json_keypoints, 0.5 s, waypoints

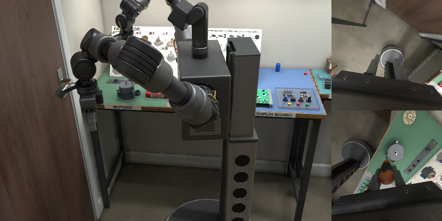R 369 -420 224, 0 0 -100, 58 -82 0, 31. L 428 280 302, 0 0 -100, 13 -99 0, 39. Base. Camera 165 1321 962, 2 -86 -51, -100 1 -4
{"right": {"points": [368.8, -420.5, 344.0, 354.0, -399.5, 224.0, 383.6, -441.2, 224.0]}, "left": {"points": [428.7, 280.1, 422.4, 432.2, 250.5, 302.5, 424.7, 309.1, 302.4]}, "base": [0.0, 0.0, 0.000]}

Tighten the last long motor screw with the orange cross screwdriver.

{"right": {"points": [369.1, -420.9, 344.5, 348.3, -423.9, 224.6, 389.4, -417.5, 224.5]}, "left": {"points": [428.3, 280.4, 422.5, 431.9, 250.7, 302.6, 424.4, 309.3, 302.4]}, "base": [0.0, 0.1, 0.000]}
